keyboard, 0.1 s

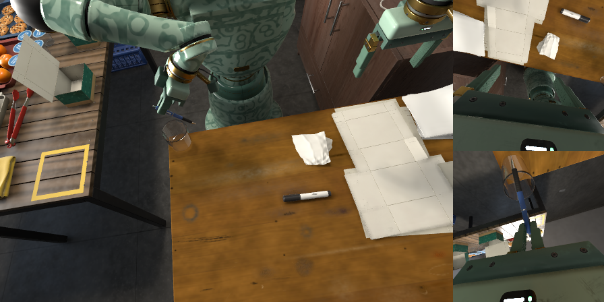R -228 507 374, -60 77 -19, 17 -11 -98, 11. L 294 414 374, 0 100 0, -99 0 -14, 110. Camera 713, -10 90 42, 99 11 0

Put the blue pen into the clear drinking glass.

R> a11 r6 s4 q3 j4 x11
